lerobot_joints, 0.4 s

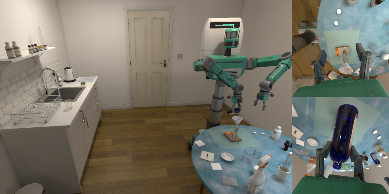R joints 109 13 51 105 88 50 -100, 484 -74 279, 19 3 -98, -17 99 0, 46. L joints 113 19 49 102 -71 -55 -11, 487 134 310, 0 0 -100, 98 17 0, 80. Torso joints 492. Base. Camera 1752 -969 1010, -91 6 -40, 7 100 -1
{"right_j1.pos": 109.4, "right_j2.pos": 12.6, "right_j3.pos": 50.5, "right_j4.pos": 105.1, "right_j5.pos": 88.3, "right_j6.pos": 50.0, "right_j7.pos": -99.5, "right_grip.pos": 40, "left_j1.pos": 113.4, "left_j2.pos": 18.9, "left_j3.pos": 48.8, "left_j4.pos": 101.7, "left_j5.pos": -71.4, "left_j6.pos": -54.9, "left_j7.pos": -11.2, "left_grip.pos": 69, "t1.pos": 491.7, "forward.pos": 0.0, "left.pos": 0.0, "turn_left.pos": 0.0}

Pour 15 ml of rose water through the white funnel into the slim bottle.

{"right_j1.pos": 108.4, "right_j2.pos": 12.5, "right_j3.pos": 51.0, "right_j4.pos": 103.6, "right_j5.pos": 91.0, "right_j6.pos": 50.8, "right_j7.pos": -102.3, "right_grip.pos": 32, "left_j1.pos": 113.4, "left_j2.pos": 18.9, "left_j3.pos": 48.8, "left_j4.pos": 101.7, "left_j5.pos": -71.4, "left_j6.pos": -54.9, "left_j7.pos": -11.2, "left_grip.pos": 69, "t1.pos": 491.7, "forward.pos": 0.0, "left.pos": -0.1, "turn_left.pos": 0.0}
